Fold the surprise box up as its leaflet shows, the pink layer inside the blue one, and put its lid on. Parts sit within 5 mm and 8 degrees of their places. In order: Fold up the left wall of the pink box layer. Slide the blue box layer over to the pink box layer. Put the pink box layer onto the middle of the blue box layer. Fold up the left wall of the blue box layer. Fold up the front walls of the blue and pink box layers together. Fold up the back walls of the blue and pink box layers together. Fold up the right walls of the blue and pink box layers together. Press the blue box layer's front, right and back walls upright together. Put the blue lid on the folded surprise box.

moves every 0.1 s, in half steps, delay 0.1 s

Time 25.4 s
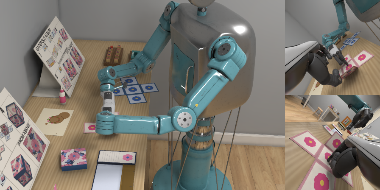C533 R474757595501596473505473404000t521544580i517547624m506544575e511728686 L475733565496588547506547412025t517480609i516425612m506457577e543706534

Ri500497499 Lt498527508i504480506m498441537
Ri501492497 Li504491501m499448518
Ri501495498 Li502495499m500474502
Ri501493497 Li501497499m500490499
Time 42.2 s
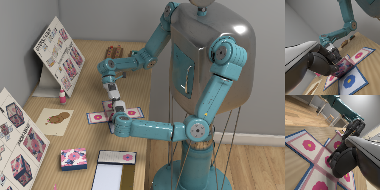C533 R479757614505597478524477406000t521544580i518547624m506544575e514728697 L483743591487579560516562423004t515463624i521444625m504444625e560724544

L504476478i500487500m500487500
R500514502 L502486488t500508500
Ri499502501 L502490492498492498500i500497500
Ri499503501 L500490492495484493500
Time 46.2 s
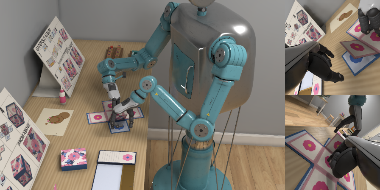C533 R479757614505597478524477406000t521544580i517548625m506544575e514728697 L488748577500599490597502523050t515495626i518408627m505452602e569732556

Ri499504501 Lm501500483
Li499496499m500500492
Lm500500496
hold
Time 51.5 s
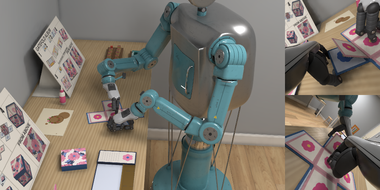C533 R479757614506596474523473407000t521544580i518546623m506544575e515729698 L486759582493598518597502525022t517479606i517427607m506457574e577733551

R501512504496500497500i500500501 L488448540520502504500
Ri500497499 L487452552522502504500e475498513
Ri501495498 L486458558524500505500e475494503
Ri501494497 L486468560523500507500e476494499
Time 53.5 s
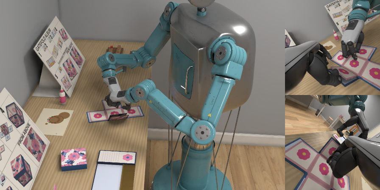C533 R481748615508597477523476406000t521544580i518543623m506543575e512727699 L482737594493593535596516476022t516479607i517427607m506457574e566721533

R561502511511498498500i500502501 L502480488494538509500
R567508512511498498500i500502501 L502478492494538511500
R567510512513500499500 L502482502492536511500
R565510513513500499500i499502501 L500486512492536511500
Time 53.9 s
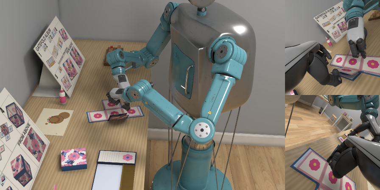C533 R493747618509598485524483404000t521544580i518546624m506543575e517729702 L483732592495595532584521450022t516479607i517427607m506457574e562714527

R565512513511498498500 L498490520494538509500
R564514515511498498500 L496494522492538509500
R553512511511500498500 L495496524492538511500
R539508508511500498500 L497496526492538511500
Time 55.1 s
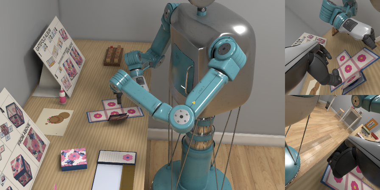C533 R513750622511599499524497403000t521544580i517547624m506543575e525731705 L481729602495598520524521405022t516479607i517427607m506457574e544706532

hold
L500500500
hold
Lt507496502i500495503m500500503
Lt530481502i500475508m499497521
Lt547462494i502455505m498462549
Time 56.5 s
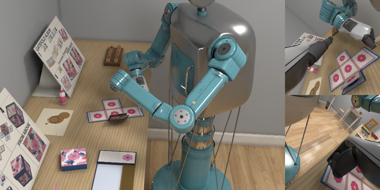C533 R513750622511599499524497403000t521544580i517547624m506543575e525731705 L481729602495598520524521405015t558403580i521375614m504369619e544706532

Lt469545500i498561505m502570452
Lt473536495i500534497
Lt481523494i500511498
Lt493507497m501501494
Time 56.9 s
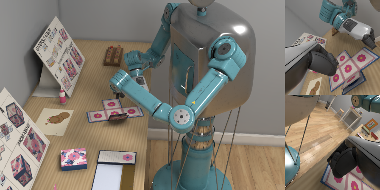C533 R513750622511599499524497403000t521544580i517547624m506543575e525731705 L481729602495598520524521405000t527450584i517446626m506456578e544706532

Lt498503498
Rt499500504i499506502 Lt498502498i500504499
Rt499496522i498522505 Li500504499
Rt496477540i496542503
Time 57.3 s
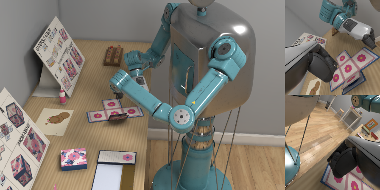C533 R513750622511599499524497403000t521544583i517550625m506543575e525731705 L481729602495598520524521405000t522455581i517450625m506456575e544706532

Rt495453538i499549498
Rt496451521i500539495
Rt498465504
Rt499484498
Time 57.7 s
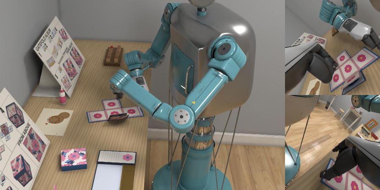C533 R513750622511599499524497403058t516499625i515599626m506544575e525731705 L481729602495598520524521405000t521456580i517452625m506456575e544706532

Rt499493499
hold
hold
R500506500t500501501i500498501e507504497 L497510514
R500512500t500507501i500492501 L494522527500500498500
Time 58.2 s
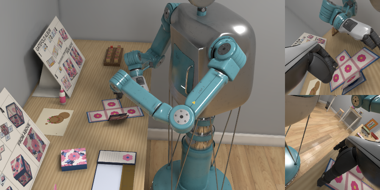C533 R512750622511599499524497403071t515488623i515604624m506544575e525731705 L481729602495598520524521405000t521456580i517452625m506456575e544706532

R500518502500498500500t500512501i500488501 L492534541501500496500
R499520504t500514501i500488498 L491542545501498496500
R501520504i500489491 L492554537501498496500
R502520502i500488484 L495564524
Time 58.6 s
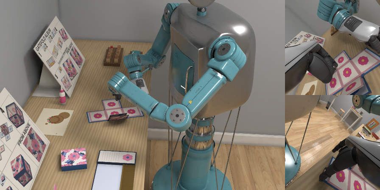C533 R512754623511599499525497403050t515502626i515589624m506544575e526731706 L479737611498598520525520405000t521456580i517452625m506456575e542708538

R502520502t500501497i501489485 L498570510500500498500
R503520505t500505493i501490491 L497570504503500496500
R503518505t501510485i501497497 L498558502
R502518502500500498500t502512484i501497499 L498544502500498498500
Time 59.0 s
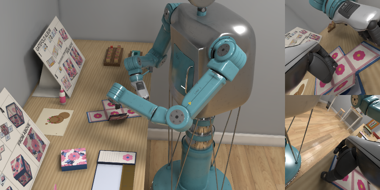C533 R513757624510599499524497403039t514506621i516575608m506544575e528731707 L479751613500598522526521406000t521456580i517452625m506456575e543713543

Rt501511488i500498500 L500530500
R500502498t499500501i500498500 L500522500
Rt499501502i500496499m500500498 L500516500500500500500
R500500500t500502498i500499500m500500499 L500512502
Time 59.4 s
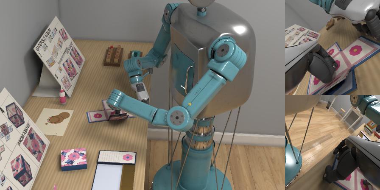C533 R513759623511599499524497403027t516516610i517573608m506544575e528731707 L479757613500598522527521406000t521456580i517453624m506456575e544715545

Rt500502497i500498499 L500512500
Rt501504498i501497499m500500497
Rt501503499i500502501m500500501
Ri500503501 Li500497501
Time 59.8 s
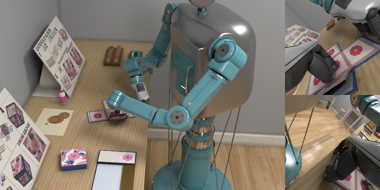C533 R513759623511599499524497403022t516519608i517569607m506544572e529731707 L478757613500597522527521406000t521456580i517454624m506456575e544715546

Ri499503501
R496504501 Li499496501
R494514501
R490516500
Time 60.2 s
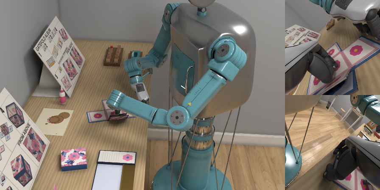C533 R513760624511599499524497403022t517521607i517573608m506544574e528731708 L478757613500598522527521406000t521456580i518454624m506456575e544715546

R486512499
R482504496
R478504496 Li499495502
R482502496
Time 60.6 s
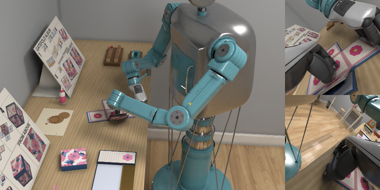C533 R510761623511599499525497403021t518522606i517572608m506544574e527731707 L478757613500598522527521406000t521456580i518454624m506456575e544715546

R488500498t497499500 Li499494502
R490492498 L502512498
R492480498500500502500t495499500
R488466500t494500500
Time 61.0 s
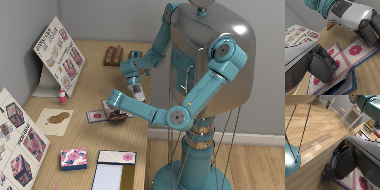C533 R509760623511599500524497403022t520521607i517572608m506544574e526731706 L478757613500598522527521406000t521456580i517452625m506456575e544715546

R482458498t493500500e480498486
R475454495
R468452489t493501500
R483468494499500504500t498501500
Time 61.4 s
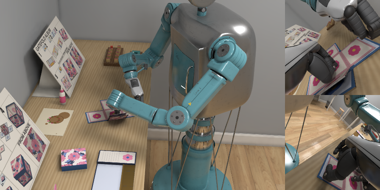C533 R505752622510599499524497403023t514520607i517573608m506544574e523731704 L478757613500598522527521406000t521456580i517451625m506456575e544715546

R516496503497500514500t502500500 Li500498501
R539524510496500520500t503500500
R537542508494500519500 Li500499500
R525548505494500517500
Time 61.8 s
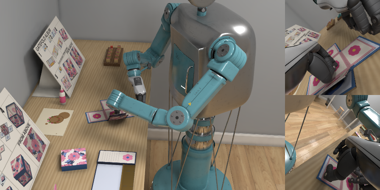C533 R508752623500600497524497403022t515521607i517573608m506544574e524730706 L478757613500597522527521406000t521456580i517450625m506456575e544715546

R515546505497498516500t501500500
R507532504498498512500
R502516502499500506500 Li499500500
hold
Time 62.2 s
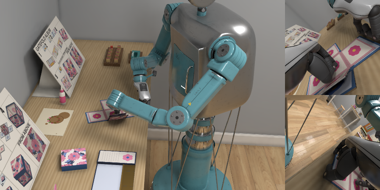C533 R511760624491599495525497403022t516521607i517573608m506544574e532731712 L478757613500597522527522406000t521456580i517450625m506456575e544715546

Li500501500
hold
R498500500500500498500 Li500503499
R498502502502498488500 Li500501500
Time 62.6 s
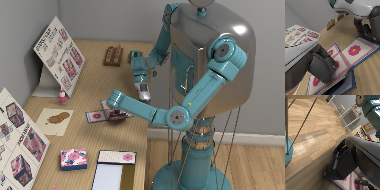C533 R511761624491599495525497403022t516521607i517573608m506544574e532731712 L478757613500597522527522406000t521456580i517451625m506456575e544715546

R497504504504496478500
R496504507508496473500e479500483
R496504507508496473500
R493502503504498482500
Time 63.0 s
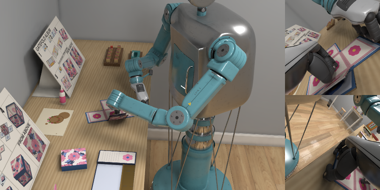C533 R511761625506600498527497404022t516521607i517573608m506544574e529731710 L478757613500597522527521406000t521456580i517452625m506456575e544715546

R486502497 Li500501500
R485504495
R485504495
R486500497t499500500
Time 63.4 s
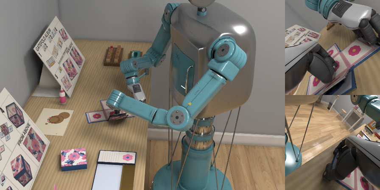C533 R509761624511599499527496404022t518521606i517573608m506544574e526730708 L478757613500597522527522406000t521456580i517452625m506456575e544715546

R490496498
R490486498t497500500
R488474498t496500500
R484464499t495500500 Li500502499
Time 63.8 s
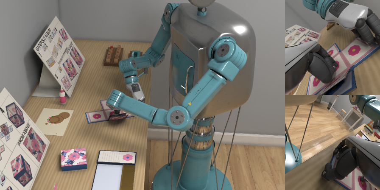C533 R508759624511599500527496404022t520521607i517573608m506544574e525730707 L478757613500597522527522406000t521456580i517451625m506456575e544715546

R478456498t494500499
R471456494t493500499 Li500502499
R467462491 Li500502499
R495486497498498510500t493501500
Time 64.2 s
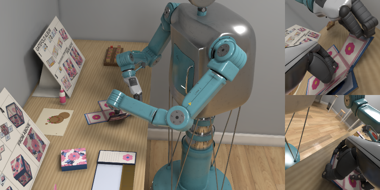C533 R503751623511599499527496404022t516521606i517573608m506544574e520729705 L478757613500597522527521406000t521456580i517453624m506456575e544715546

R529510506496498518500t501500500 Li500501500
R541530510494500521500 Li500500501
R529540508494500519500t503500500e556508534 Li500501500
R517544506494500517500t502500500 Li500499500
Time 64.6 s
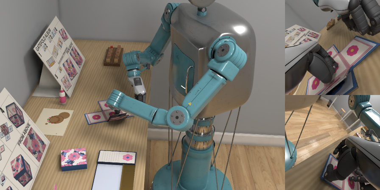C533 R508754624499600496528497404022t515521606i517573608m506544574e523729709 L478757613500598522527521406000t521456580i517454624m506456575e544715546

R508538502495500513500
R502522500498500508500
R500508500 Li500499500
hold
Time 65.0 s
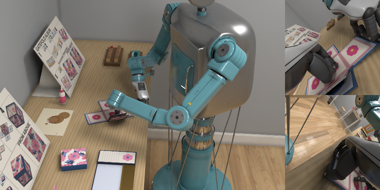C533 R509760625491599494528497404022t516521606i517573608m506544574e530730713 L478757613500598522527521406000t521456580i518454624m506456575e544715546

hold
hold
R500504502502496490500
R499508504506494479500 L504512499
R499508504510492473500
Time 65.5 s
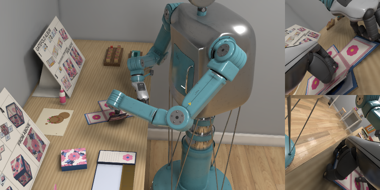C533 R509761625496600495529497404022t516521606i517573608m506544574e530730712 L478757613500598522527521406000t521456580i518454624m506456575e544715546

R498506502510492473500
R492504498506496483500
R488502498
R485502495
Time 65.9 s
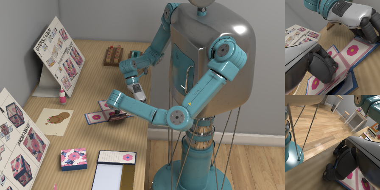C533 R509761626511599501533497406022t517521606i517573608m506544574e524729709 L478757613500598522527521406000t521456580i518455624m506456575e544715546

R481502494t499500501 Li499498501
R483500494t498500501
R489496496t497500501 Li499496501
R491486496t496499501 Li499496501
